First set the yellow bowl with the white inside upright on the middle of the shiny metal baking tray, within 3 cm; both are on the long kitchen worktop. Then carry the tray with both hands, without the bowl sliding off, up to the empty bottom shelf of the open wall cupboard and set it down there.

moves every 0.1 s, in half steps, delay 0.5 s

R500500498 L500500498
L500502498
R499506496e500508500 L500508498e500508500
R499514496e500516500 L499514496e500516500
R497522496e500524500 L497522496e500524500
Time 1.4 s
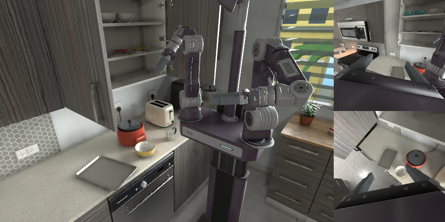C525 R485568545445581478481513597110e533525497 L542563415405516528531522592110e602526453

R498530498e500532500 L497530496e500532500
R500538498e500540500 L500538498e500540500
R500542498e500542500 L500544498e500542500
R500548498e500542498 L500550498e499542496
R500552498e500542498 L500552498e501542494
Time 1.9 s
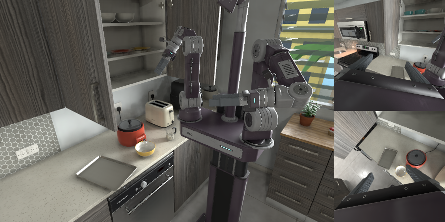C525 R485570545445581478481513597110e533526497 L542564415405515528531522592110e602527453

R499546496e500542498 L499546496e500542498
R499542496e500542498 L499544496e500542500
R500542498e500542500 L500544498e500542500
R500540498e500542500 L500540498e500542502
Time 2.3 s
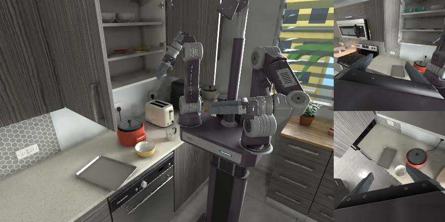C525 R485577545445581478481513597110e533534497 L542572415405515528531522592110e602535453

R500540498e500542500 L498538498e500542502
R498542498e500542500 L498542498e500542500
R498540498e500542500 L500542498e500542500
R500542498e500542500 L499542496e500542500
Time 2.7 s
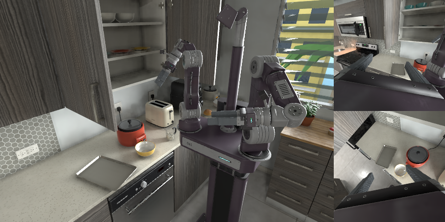C525 R485589544445581478481513597110e533543497 L542583415405515528531522592110e602544452

R500540498e500542500 L499542496e500542500
R500538498e500542500 L500540498e500542500
R499538496e500542500 L500538498e500542502
R500542498e500542498 L500542498e500542500
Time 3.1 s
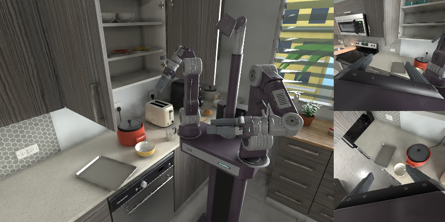C525 R485598545445581478481513597110e533552497 L542592415405515528531522592110e602553452

R500542498e500542500 L500542498e500542500
R500540498e500542500 L500542498e500542500
R500542498e500542500 L498542498e500542500
R500542498e500542500 L498542498e500542500
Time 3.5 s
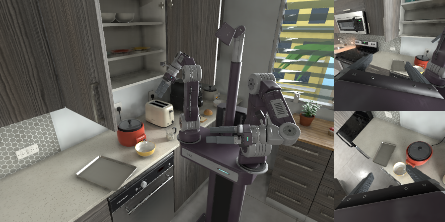C525 R485606545445581478481513597110e533561497 L542601415405515528531522592110e602562452

R498542498e500542500 L500542498e500542500
R497540496e500542500 L500540498e500542500
R499540496e500542500 L499542496e500542500
R500540498e500542500 L499542496e500542500
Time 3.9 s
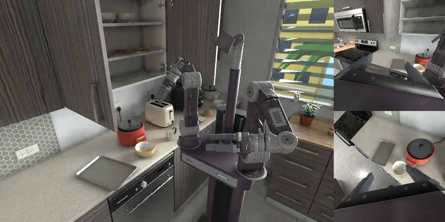C525 R485615545445581478481513597110e533570497 L542610415405515528531522592110e602571452

R500540498e500542500 L500542498e500542500
R500540498e500542500 L500542498e500542500
R500542498e500542500 L500542498e500542500
R500540498e500542500 L500540498e500542502
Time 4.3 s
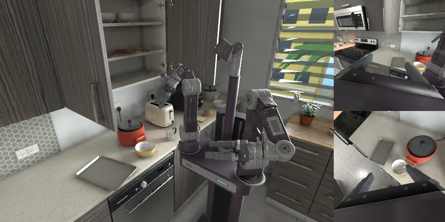C525 R485625545445581478481513597110e533579497 L542619415405515528531522592110e602580452

R500540498e500542500 L500540498e500542502
R500540498e500542500 L500542498e500542500
R500542498e500542500 L500542498e500542500
R500540498e500542500 L498542498e500542500
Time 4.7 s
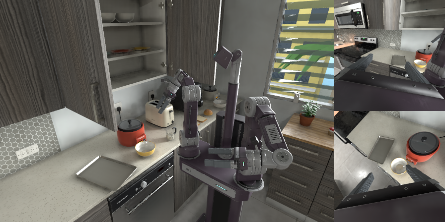C525 R485632545445581478481513597110e533588497 L542627415405515528531522592110e602589452

R500536498e500542500 L498538498e500542502
R498530498e500542502 L500530498e499542506
R498522498e500534502 L500522498e499534506
R500514498e500520500 L500514498e500520502
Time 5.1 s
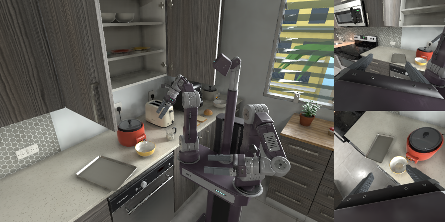C525 R485642545445581478481513597110e533597497 L542637415405515528531522592110e602598452

hold
R500502498
L500502498
hold
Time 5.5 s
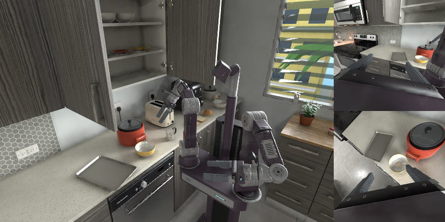C525 R485650545445581479481513597110e533606497 L542645415405515528531522592110e602607452

hold
R498508498504494499460
R496516501510488498460
R494524501516482499460
R494530503518478499460
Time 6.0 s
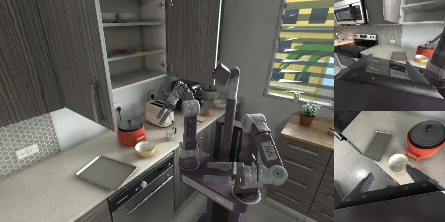C525 R485652545445581478481513597110e532608498 L542647415405515528531522592110e602609453

R494532503520474499476
R494534503522472496500
R494534501522472496500
R496534501522472498500
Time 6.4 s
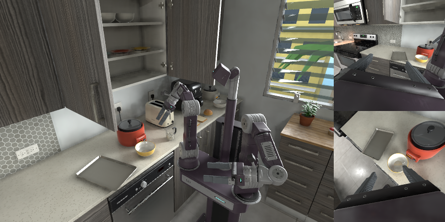C525 R484654545446582479477510597089e533608498 L542647415405515528531522592110e602609453

R496532501520470499500
R498532500520470497500
R496530501520470497500
R496530501520470499500
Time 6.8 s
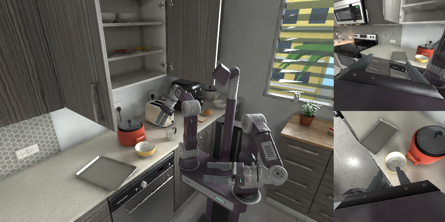C525 R483662546452586481457495590046e533608498 L542647415405515528531522592110e602609453

R496528501520470499500
R498528500520470499500
R498528500520470499500
R496526503520470499500
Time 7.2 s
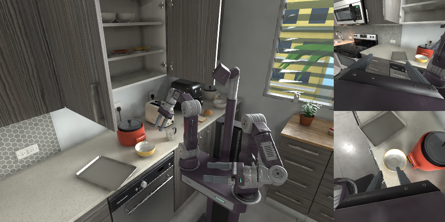C525 R482669546457589484438484577046e533608497 L542647415405515528531522592110e602609453

R496526503520470497500
R496526501520470497500
R496524501518470499500
R498524500518470499500
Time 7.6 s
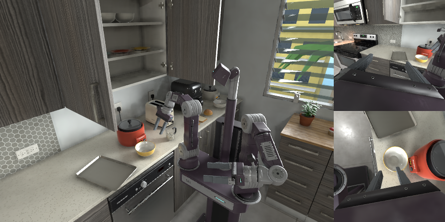C525 R481675547461592488422475557046e534608497 L542647415405515528531522592110e602609453

R498524500518468499500
R496524501518468499500
R496526499516472499500
R496526499516474497500
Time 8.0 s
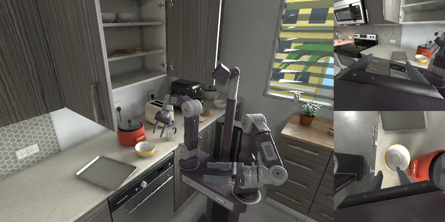C525 R481681548465594493411470534046e534608497 L542647415405515528531522592110e602609453

R494526499514476498500
R494526499512480498500
R492530499508486501500
R490532500504492501500
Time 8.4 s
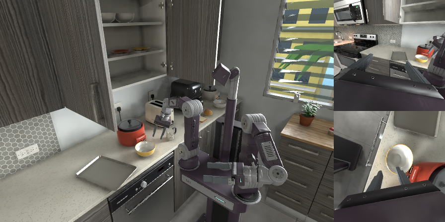C525 R480686548467594497406468511046e535608497 L542647415405515528531522592110e602609453

R494522499502498500500
R498508498
hold
hold
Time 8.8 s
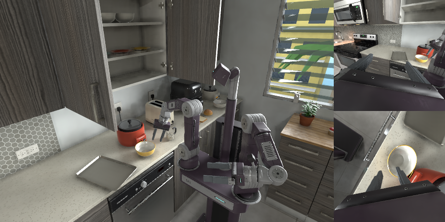C525 R479693548469595501405469490046e535608498 L542647415405515528531522592110e602609453

hold
hold
R498498498
hold
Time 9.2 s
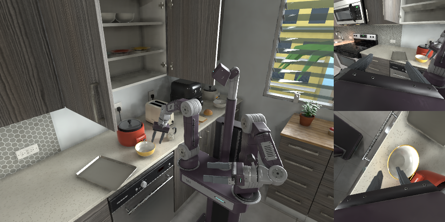C525 R478697548469595502406469488046e534608499 L542647415405516528531522592110e602609453

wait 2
R496520499
R490540502
R486546502
R486544502
R490536500
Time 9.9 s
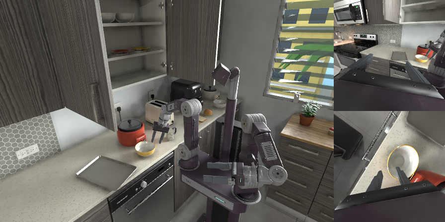C525 R477697548469595502406469488046e534608499 L542647415405515528531522592110e602609453

R492528499
R496514499
hold
hold
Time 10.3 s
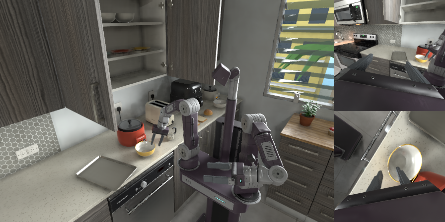C525 R476704549469595501406469488046e531608503 L542647415405515528531522592110e602609453

R500498498500500500460
R500500498500500500460
R500500498500500500460
R500500498500500500460
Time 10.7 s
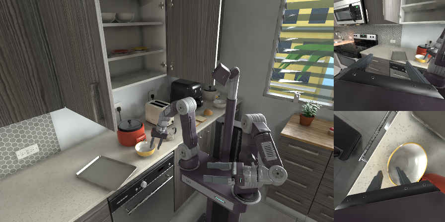C525 R474710549469595502406469488046e528609507 L542647415405516528531522592110e602609453

R500498498500500500487
hold
R500494498
R500480498
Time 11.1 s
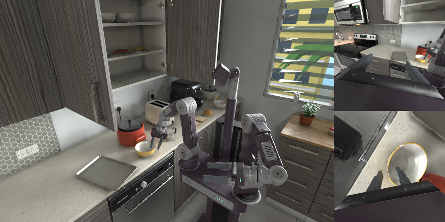C525 R474710549469595502406469488044e528609507 L542647415405515528531522592110e602609453

R500462498
R500448498
R500446498
R500464500
